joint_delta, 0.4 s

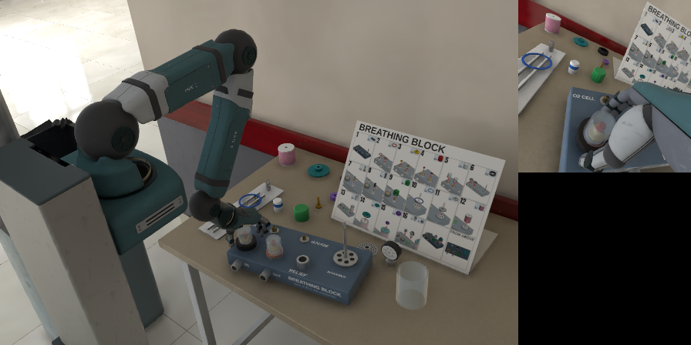R joints 1 78 135 -72 23, 367 19 86, 8 23 -97, 94 -33 0, 69, tips 15 5 124, 21 89 126, 4 89 125. Torso joints 904. Base. Camera -354 -816 996, 58 61 -54, 66 -74 -12

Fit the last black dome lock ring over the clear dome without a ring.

R488419545549382504t501498500i500501500m500501500 B500500500
